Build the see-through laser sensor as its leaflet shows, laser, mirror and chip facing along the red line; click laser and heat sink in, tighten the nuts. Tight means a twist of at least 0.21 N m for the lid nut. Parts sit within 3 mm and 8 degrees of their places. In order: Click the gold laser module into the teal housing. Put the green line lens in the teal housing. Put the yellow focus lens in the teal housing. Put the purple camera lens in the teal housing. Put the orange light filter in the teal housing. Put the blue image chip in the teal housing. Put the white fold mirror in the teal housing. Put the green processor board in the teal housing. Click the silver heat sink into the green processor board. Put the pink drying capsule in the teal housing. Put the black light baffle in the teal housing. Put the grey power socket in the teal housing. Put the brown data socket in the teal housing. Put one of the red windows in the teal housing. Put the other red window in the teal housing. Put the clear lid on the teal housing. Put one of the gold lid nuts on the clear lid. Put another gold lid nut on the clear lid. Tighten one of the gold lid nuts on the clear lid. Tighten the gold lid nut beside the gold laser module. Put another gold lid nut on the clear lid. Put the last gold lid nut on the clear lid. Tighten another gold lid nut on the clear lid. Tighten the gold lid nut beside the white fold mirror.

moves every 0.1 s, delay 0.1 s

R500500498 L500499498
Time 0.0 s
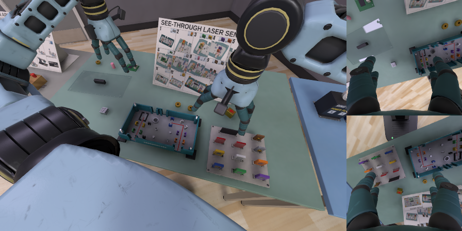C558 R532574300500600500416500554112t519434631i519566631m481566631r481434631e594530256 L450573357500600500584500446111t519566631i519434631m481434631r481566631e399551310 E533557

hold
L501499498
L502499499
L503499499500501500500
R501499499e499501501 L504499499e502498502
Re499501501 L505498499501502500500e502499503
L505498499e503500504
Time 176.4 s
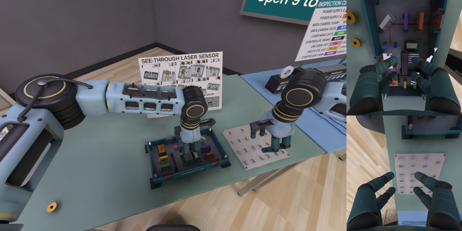C548 R577601317510599502471501596040t519472631i519528631m481528631r481472631e623542259 L513613318500600501526501403030t518523631i519477631m481477631r481523630e439546302 E500547

R446505549506482491500e450479562 L448489476498485504500t500502500
R447508549507482491500 L439495472497479505500
R448510549507482491500 L435499470496475507500i500499500r500501500
R449513549507482491500 L433501469495472507500
R449517548507483492500 L433503469495470508500
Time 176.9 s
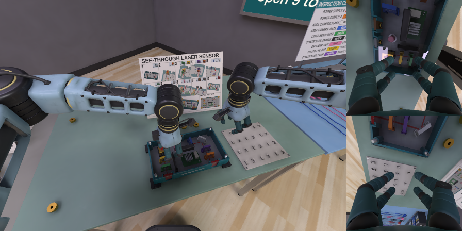C548 R557603337522597512449501586040t519472631i519528631m481528631r481472631e603534284 L494608309496600498545500411039t518528631i519472631m481473631r481527631e421541299 E500547

R451522546507484493500 L432505469494469507500e446500471
R454528543507486494500 L433505469493467507500
R462533536507488495500e451518522 L433506468492466507500
R471536527506491497500 L433506468491466506500
R482535517504494498500 L433507469491466506500
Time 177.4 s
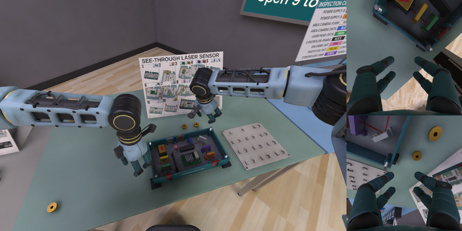C548 R539611355528593523434501575040t519472631i519528631m481528631r481472631e580539298 L469609298491599489576500435039t518528631i519472631m481473631r481528631e398541286 E500547

R491531509 L434507469491466505500
R497521504 L434508469490466504500
L434509469490467503500
R501504500 L434510469491468502500
L434511468491470502500
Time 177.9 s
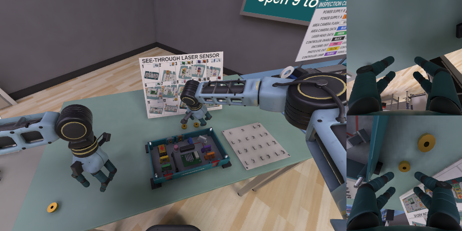C548 R533624361529591528429501570040t519472631i519528631m481528631r481472631e573545301 L439613284496596471598499482039t518528631i519472631m481473631r481528631e378548258 E500547

L434512468492473502500
L436513469492476501500e500519425
L442514472494481501500
L450516475496486501500
L462518480497492501500
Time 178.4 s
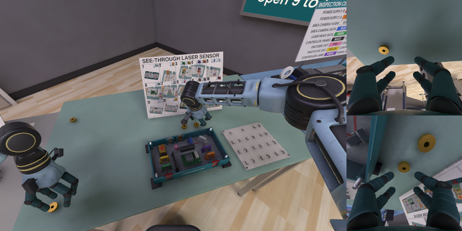C547 R533624362529591529429500570040t519472631i519528631m481528631r481472631e573545302 L413617273509592462598499520039t518528631i519472631m481473631r481528631e374557225 E500547

L473519485
L485514491
hold
L498502498
hold
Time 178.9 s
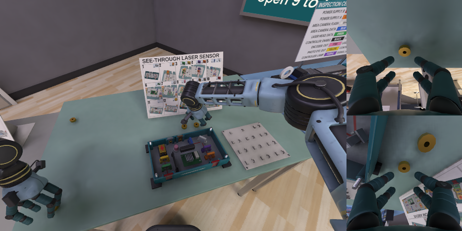C547 R533624362529591529429500570040t519472631i519528631m481528631r481472631e573545302 L402624267512591460596499527039t518528631i519472631m481473631r481528631e376558216 E500547

hold
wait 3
R502500499 L503499500
R503500499
hold
hold
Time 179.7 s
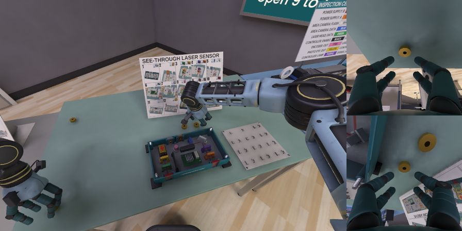C547 R533624362529591529429500570040t519472631i519528631m481528631r481472631e573545302 L402624267511591460596500527039t518528631i519472631m481473631r481528631e376558217 E500547

R501499499
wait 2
R499499500500482500500
R497498500500465500500
R497498501501452501500e529494492
R496499501501450501500
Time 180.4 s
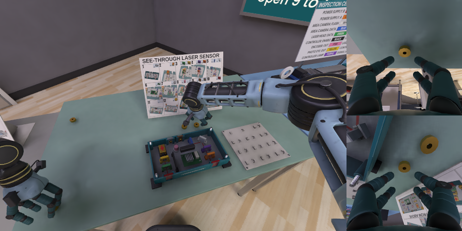C547 R533624362524591533419501559040t519472631i519528631m481528631r481472631e576545301 L402624267511591460596500527039t518528631i519472631m481473631r481528631e376558217 E500547

R498500500500464501500
R499500500500480500500
hold
hold
hold
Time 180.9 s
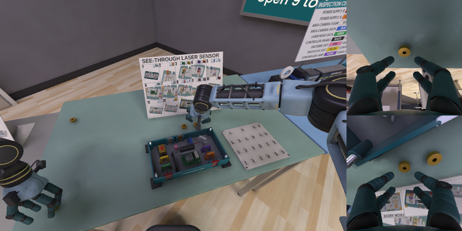C547 R531624363507591540401500517040t519472631i519528631m481528631r481472631e584544298 L402624267511591461596500527039t518528631i519472631m481473631r481528631e376558217 E500547

hold
R501507498
R501514499t500505500i500495500m500494500r500506500
R500518499
R500516499500501500500t500505500i500495500m500494500r500506500
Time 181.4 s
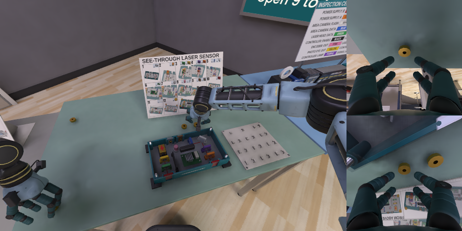C547 R531627363507591540401500516035t519475631i519526631m481526631r481475631e584545299 L402624267511591461596500527039t518528631i519472631m481473631r481528631e376558217 E500547

Rt500505500i500495500m500494500r500506500
R501504498t500505500i500495500r500504500
Rt500504499i500493498m500493498r500507498
Rt500509497i500485495m500485495r500515495
Rt500512495i500480492m500482492r500518492
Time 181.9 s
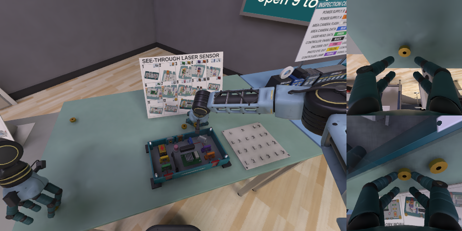C547 R531630363507591540401500517024t519481631i519520631m481517630r481483630e583547299 L402624267511591461596500527039t518528631i519472631m481473631r481528631e376558217 E500547

Rt500513495i500480492m500484493r500516493
R501496499t500515495i500476490m500488494r500513494
R501492499t500515494i500475489
Rt500516494i500474489m500488494r500512494
R501495499
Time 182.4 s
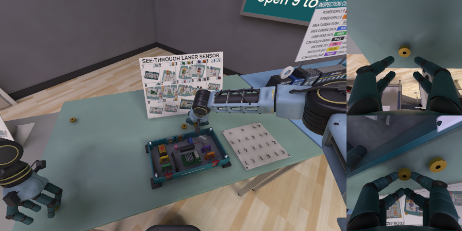C547 R531629363507591540401500517021t519482630i519519631m481506626r481495626e583547299 L402624267511591460596500527039t518528631i519472631m481473631r481528631e376558217 E500547

hold
hold
hold
R502485496500503500500e502490498
R504470492500508500500e504481496
R510456480500517500500e510473492
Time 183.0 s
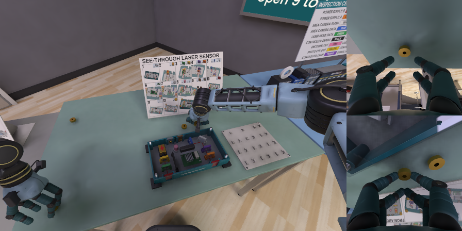C547 R531626362508591540402500519021t519482630i519519631m481506626r481495626e583546299 L402624267511591460596500527039t518528631i519472631m481473631r481528631e376558217 E500547

R516452468500526500500e514471489
R523455455500535500500e516472487
R527463446500540500500e516475486
R530473440499544500500
R532482436499545499500
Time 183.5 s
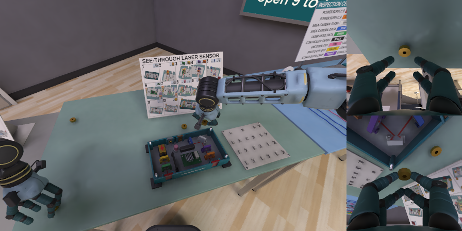C547 R539609347522591534417499556021t519482630i519519631m481506626r481495626e589534294 L402624267511591460596500527039t518528631i519472631m481473631r481528631e376558217 E500547

R533490435499545499500
R533497435499542499500e521496485
R531503441499536499500e520499486
R527509448499528499500e519502487
R521515460499519499500e515506491
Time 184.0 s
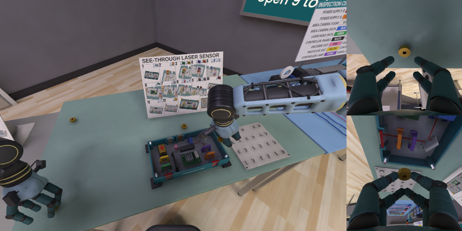C547 R550606324536591519457499590021t519482630i519519631m481506626r481495626e598531288 L402624267511591460596500527039t518528631i519472631m481473631r481528631e376558217 E500547

R515518471499511500500e511508494
R509514482
R504508491499502500500
hold
hold
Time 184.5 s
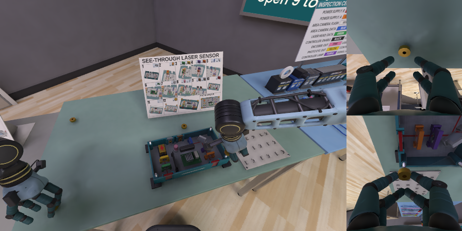C547 R556611313539591511473499596021t519482630i519519631m481506626r481495626e603533285 L402624267511591461596500527039t518528631i519472631m481473631r481528631e376558217 E500547

hold
R501502499
R501504498501499500500
R501507498
R501508499
R501506499
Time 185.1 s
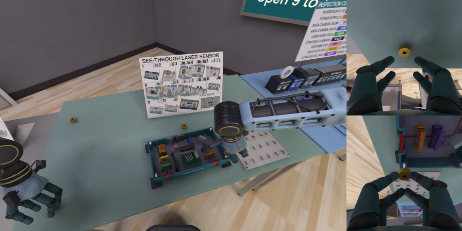C547 R556612312539591512473499596021t519482630i519519631m481506626r481495626e603534285 L402624267511591461596500527039t518528631i519472631m481473631r481528631e376558217 E500547

hold
hold
hold
R501502499 L501507499500503500500
R501504499 L500514499500507500500t500495500i500505500m500505500r500495500
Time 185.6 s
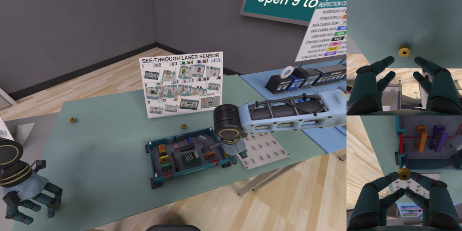C547 R556614312539591512473499596021t519482630i519519631m481506626r481495626e602534286 L402624267511591461596500527039t518528631i519472631m481473631r481528631e376558217 E500547

R501505499 L500517498500508500500
R500504499 L500515498500508500500t500495500i500505500m500505500r500495500
Ri500473488 L501509499t500495500i500505500m500506500r500495500
Rt500512496i500479492m500491496r500509496 L501505499t500495500i500505500r500495500
R501500499t500504499i500493498m500497499r500503499 Lt500495499i500507498m500507498r500493498
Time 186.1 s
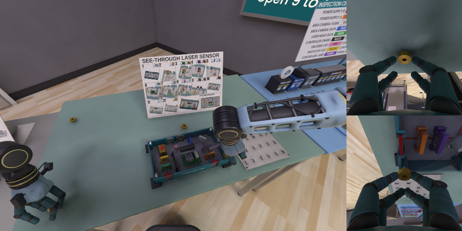C547 R556616312539591512473499596021t519482630i519519631m481506626r481495626e602535286 L402629267507591459598500518028t518522631i519478631m481478631r481522631e375557220 E500547

Rt500499500i500501500m500501500r500499500 Lt500490497i500515495m500515495r500485495
Rt500497500i500503500m500503500r500497500 Lt500487495i500520492m500519492r500481492
R501498499t500495500i500505500m500505500r500495500 L501498499t500487495i500521492m500516493r500484493
R501488499t500494500i500505500m500511502r500488502 L501495499t500485494i500524490m500512494r500488494
R501478499t500497501i500502500m500512503r500487503 L501492499i500525489
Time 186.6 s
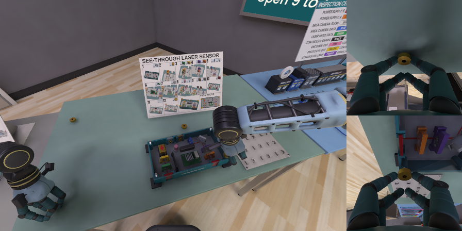C547 R556616312539591512473499596028t519479630i519523631m481509627r481492627e602535286 L402630267507591459599500517021t518518630i519481631m481494626r481506626e375557220 E500547

R501479499m500511503r500488503 L500493499
Ri500499500m500507502r500492502
Rm500505501
Rm500503501
L501499499
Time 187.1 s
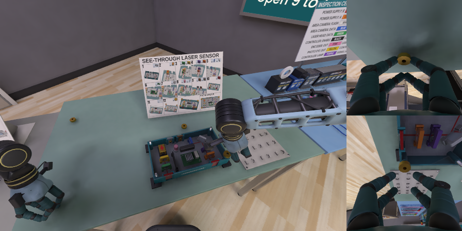C547 R556610312539591512472499596033t519476631i519525631m481522630r481478630e603533285 L402628267507591460599500517021t518518630i519481631m481495626r481506626e375557220 E500547

hold
R505494497500497501500 L505494502501501500500
R512485494499493502500 L512485508501503500500
R526479490497483505500 L523478517500508500500
R540478484494471509500 L535475525500515500500
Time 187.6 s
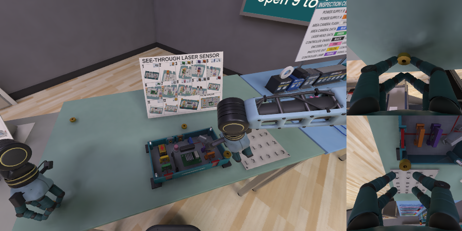C547 R557608312538592513470499595033t519476631i519525631m481524631r481476631e606532283 L403626268507591460599500516021t518518630i519481631m481495626r481506626e375557220 E500547

R552481480491460513500 L544476533500522500500
R558487478489451514500 L550478537500528500500
R560493477487447514500 L552481539500532500500e512480586
R560498478485446512500 L553483540500535500500e521477588
R556503479485451509500 L553485541501537499500e532476586
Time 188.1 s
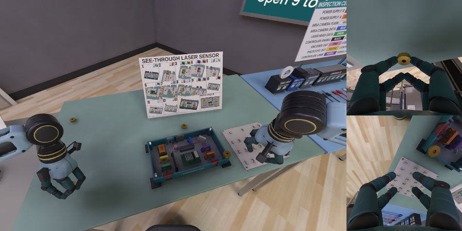C547 R576601305514598516425500566032t519476631i519525631m481524631r481476631e627547248 L419617282494591459599500485021t518518630i519481631m481495626r481506626e374552246 E500547

R549508481486460505500 L553486541501538499500
R540512484490471503500 L554487541501539499500
R529516488493482501500 L554488540501539499500
R513511493496484500500t500498500i500502500m500502500r500498501 L555489540500539499500
R494498499499479499500 L554490540500537499500
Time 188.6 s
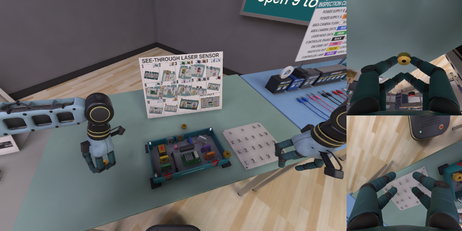C547 R595604298499600502402499518032t519476631i519525631m481524631r481476631e628560228 L440612299474591468577500437021t518518630i519481631m481495626r481506626e390544279 E500547

R476487504501466499500i500501500r500498500 L554492541501535499500
R463485507502452499500 L552494540501532499500e558493534
R458489508502442500500 L548497538501528499500
R457494508502436501500 L543499534501522499500
R459498508502434502500 L535504528501515499500
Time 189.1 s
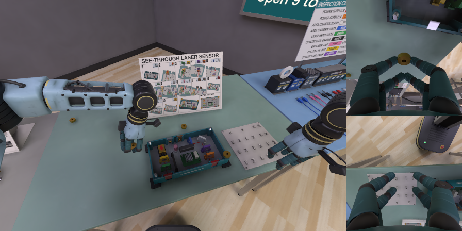C547 R587602299500600501405500468036t519474631i519526631m481526631r481474631e628555235 L462609316462591483539500408021t518518630i519481631m481495626r481506626e414541296 E500547

R460500508502433503500 L526509521
R461502507502433503500 L516511514
R461503507501433503500e492480535 L508508507
R461505508501433503500e489478538
R460506508500433503500e485477542
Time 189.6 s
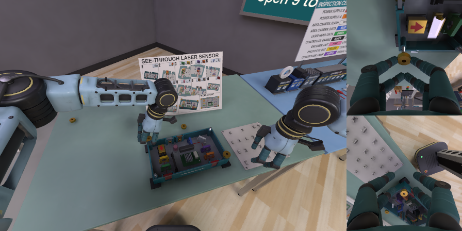C547 R572602303496600501462500408036t519474631i519526631m481526631r481474631e627547248 L472611324460591489527500404021t518518630i519481631m481495626r481506626e426543300 E500547

R459509509500434503500e482480544 L499500500501500499500
R458513509500437503500e477484547
R461517508500447503500e477489543
R468521506500463502500e479494536
R478519503500479502500
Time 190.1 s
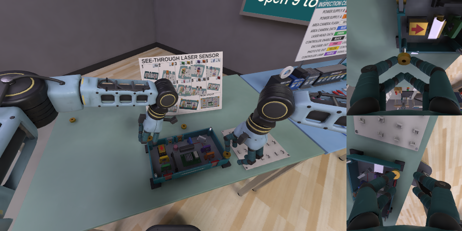C548 R554607307494600495557499418036t519474631i519526631m481526631r481474631e619539266 L473612325461592489527500404021t518518630i519481631m481495626r481506626e426543300 E500547

hold
L499499498
R499501499
hold
hold
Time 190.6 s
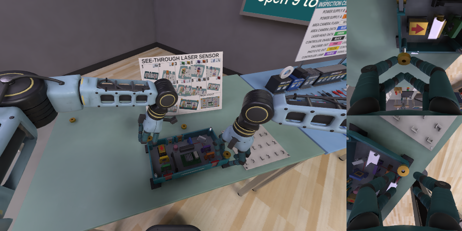C548 R549612308494600493571500430036t519474631i519526631m481526631r481474631e616539272 L473612324461592490527500404021t518518630i519481631m481495626r481506626e426543300 E500547

hold
hold
R499499499 L498500499
R498499499
hold
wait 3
